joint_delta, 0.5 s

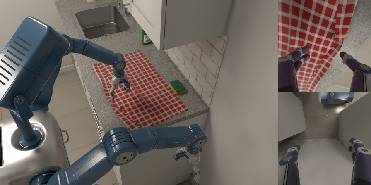R joints 131 0 65 0 -65 -90, 659 -225 1015, 0 0 -100, 0 100 0, 126, tips 0 -75 146, 12 74 147, -12 74 147. L joints 148 23 98 -25 -52 25, 531 346 990, -4 1 -100, -93 -36 4, 80, tips 0 49 146, 12 -48 147, -12 -48 147. Torso joints 717. Camera 253 -686 2095, 25 65 -72, 93 -38 -2

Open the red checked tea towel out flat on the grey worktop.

L503477521527504445501t500500500i500500500m500500500
